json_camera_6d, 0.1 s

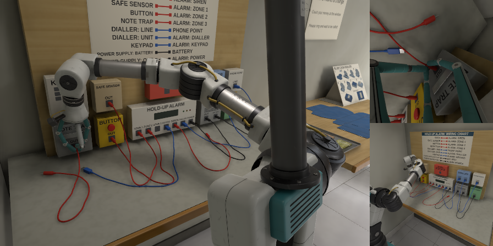R -387 87 897, -23 75 61, -51 -63 58, 19, tips 0 -19 167, 7 -12 195, -7 -13 195. Base. Camera 495, 5 -92 -39
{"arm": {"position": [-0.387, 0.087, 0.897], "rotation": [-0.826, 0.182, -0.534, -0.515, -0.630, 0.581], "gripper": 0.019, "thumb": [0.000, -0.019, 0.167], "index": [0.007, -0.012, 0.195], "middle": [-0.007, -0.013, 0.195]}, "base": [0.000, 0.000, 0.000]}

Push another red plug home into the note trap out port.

{"arm": {"position": [-0.390, 0.084, 0.903], "rotation": [-0.829, 0.179, -0.530, -0.507, -0.641, 0.576], "gripper": 0.004, "thumb": [0.000, -0.019, 0.167], "index": [-0.002, 0.000, 0.195], "middle": [0.005, 0.000, 0.194]}, "base": [0.000, 0.000, 0.000]}
